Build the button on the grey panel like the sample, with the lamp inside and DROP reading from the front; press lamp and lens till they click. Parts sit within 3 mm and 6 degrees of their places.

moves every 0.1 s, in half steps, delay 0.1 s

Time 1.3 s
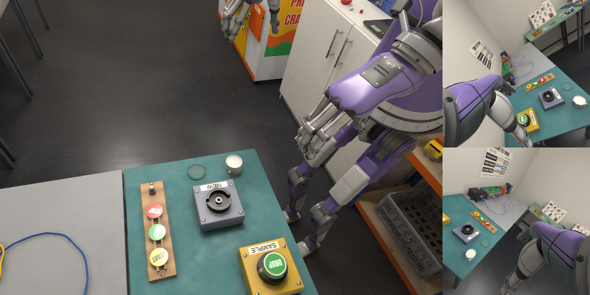C549 R524576403500600500407500462096t515488623i521606624m504606625r487607622e535550484 L549578327500600500592500538096t515512623i521394624m504394625r487393622e630544289

hold
B500500495
B500500483
B500500467
B500500452
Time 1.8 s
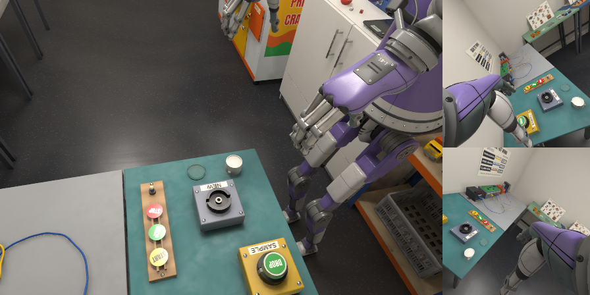C549 R523576406500600500406500465096t515488623i521606624m504606625r487607622e536550486 L546578330500600500594500535096t515512623i521394624m504394625r487393622e627544289

B500500440
B500500432
B500500430
B500500431
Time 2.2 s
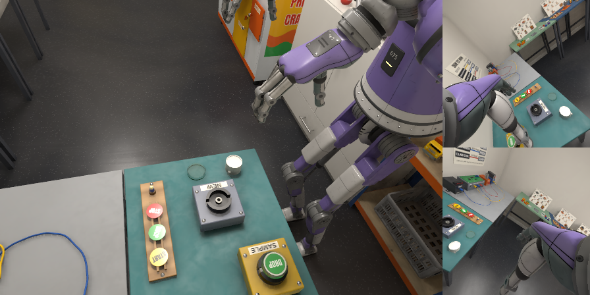C549 R524576425500600500402500483096t515488623i521606624m504606625r487607622e550550500 L533578346500600500598500518096t515512623i521394624m504394625r487393622e607544291

B500500437
B500500448
B500500461
B500500478
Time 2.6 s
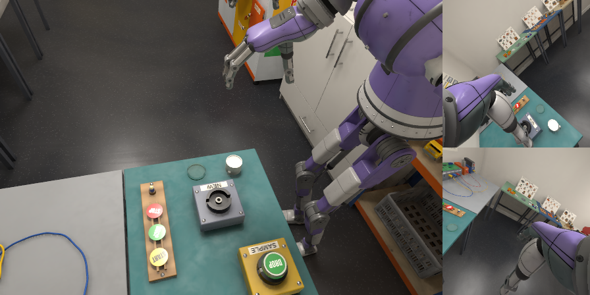C549 R528576444500600500400500500096t515488623i521606624m504606625r487607622e568550514 L523578364500600500600500500096t515512623i521394624m504394625r487393622e585544297

hold
hold
hold
hold
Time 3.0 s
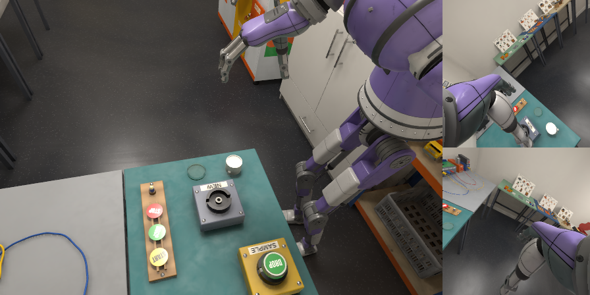C549 R529576446500600500400500502096t515488623i521606624m504606625r487607622e572550516 L522578366500600500600500498096t515512623i521394624m504394625r487393622e580544299

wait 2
Li498500500m500513500r500505501
Li496500500m500539491r500528499
Li495500500m501556468r501560478
Lm502545454r502558452
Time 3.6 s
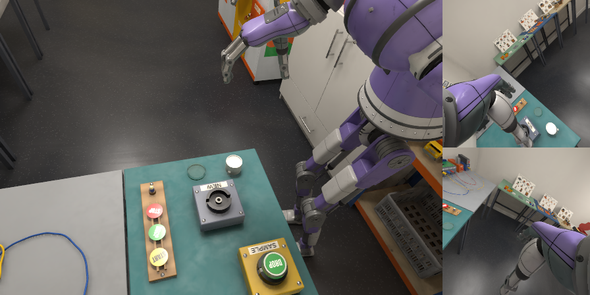C549 R529576446500600500400500503096t515488623i521606624m504606625r487607622e572550516 L522578366500600500600500498093t515512623i519395624m504412624r487404623e580544299

Li498500500m502521461r505532448
Lr502507472
Lr500501492
Lr500499496
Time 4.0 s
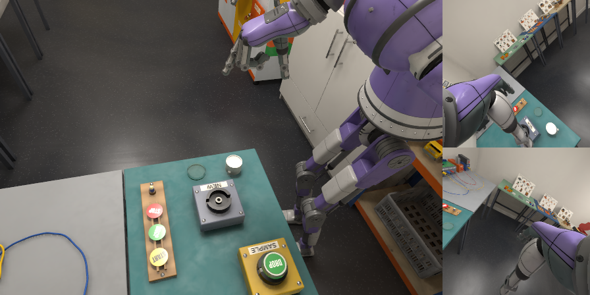C549 R529576446500600500400500503096t515488623i521606624m504606625r487607622e572550516 L522578366500600500600500498071t515512623i516395624m506456578r490461572e580544299

L491506496t500496501i500504501
L469522489t500490501i500510501
L445538482t500488501i500511501
L427548475500498500500t500487500i500513500
